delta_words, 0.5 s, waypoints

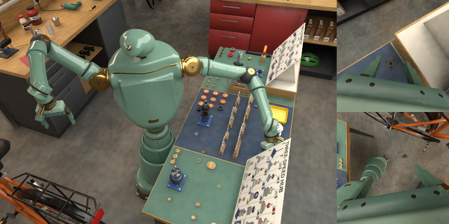R -565 874 773, 0 100 0, -99 0 -14, 110. L 472 1222 746, 19 87 -46, -92 0 -38, 60. Base. Camera 2143, -6 73 68, 100 8 0

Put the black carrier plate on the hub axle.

R right 0 L down 55 near 1 tipaway 0 B500500500
